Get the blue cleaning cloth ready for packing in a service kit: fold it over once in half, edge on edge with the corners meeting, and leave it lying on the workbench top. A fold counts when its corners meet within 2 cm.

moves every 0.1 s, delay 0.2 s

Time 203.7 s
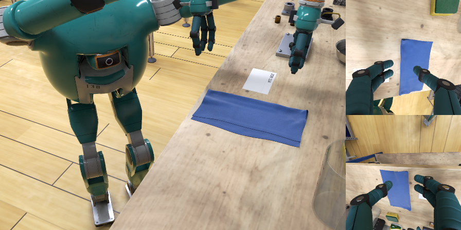C539 R523618471505595470542526587046t500468646i512531647m488531647e450574458 L582617448490596475464473411042t500530645i512471646m488471647e573589529

R459495474509505501500e466501460 L494510473508500496500i500505500
R459495475508505501500e464502464 L494511471509500497500t500494501i500507501m500507501
R460494476507505502500e460495471 L493514468509501497500t500499500i500501500m500501500
R460495475507505502500e459495475 L492519465508501496500t500494499i500504499m500505499
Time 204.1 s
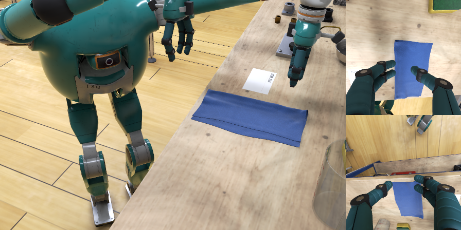C539 R503616460504599484550513586046t500468646i512531647m488531647e435574440 L579621437495599488463487408030t500524645i512477646m488476646e571589513

R461495476507504502500e460500477 L491524464508500496500t500495500i500505500m500506500
R462496477506503501500e462503479 L492526465508500496500t500496500i500504500m500505500
R468496480505503501500e464496487 L493526470506500497500t500497500i500504500m500504500
R474497484504503501500e470493493 L494524477504500498500t500496500i500505500m500505500
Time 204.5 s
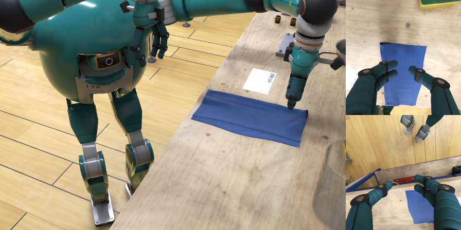C539 R486614450501600494556504583046t500468646i512531647m488531647e417573428 L575629423500600502462501408021t500519645i512481646m488481646e563591492

R482497490502502501500 L497521484503500498500t500501500i500501500m500501500
R488498493502501501500 L498516489t500497499i500503499m500503499
R494499496 L499509494t500498500i500502500m500502500
R498500499 L500503499500500500500t500496499i500503499m500503499
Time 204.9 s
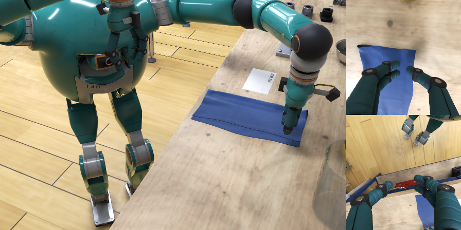C539 R474612444501600499559500581046t500468646i512531647m488531647e403572424 L573639412503600509462510408012t500515645i512486646m488486647e553595478

Lt500493497i500506498m500506498
R500500500 L500500500t500500501i500501501m500500501
Lt500499500i500501500m500501500
Lt500496499i500503499m500504499
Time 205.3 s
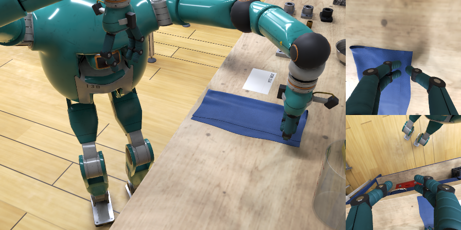C539 R472612443500600501559499581046t500468646i512531647m488531647e402572424 L572642411503599510462510408006t500512644i512489645m488489646e552596477

L500500500t500503501i500497500m500497500
L500503501501500499500i500496501m500496501
L500507501502500498500
L500508501502500499500i500498501
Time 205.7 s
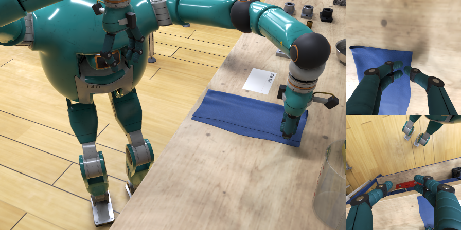C539 R472612443500600501559500581046t500468646i512531647m488531647e402572424 L572642411503599510462510408001t500509643i512491645m488492645e552596476

L500506500
L500504500
L500504500
hold
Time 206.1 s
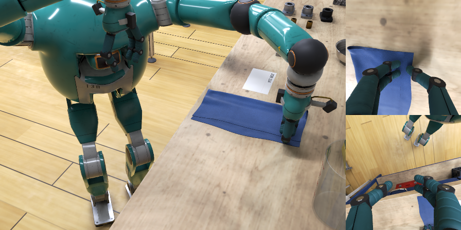C539 R472612443500600500559500581046t500468646i512531647m488531647e402572424 L572644411505599512462513408010t500514645i512486647m488487647e552597476

Lt500502501
hold
Lt500503502
hold
Lt500504502
hold
L501504501498500501500
L501503501496500502500t500505502
L501503501497500501500
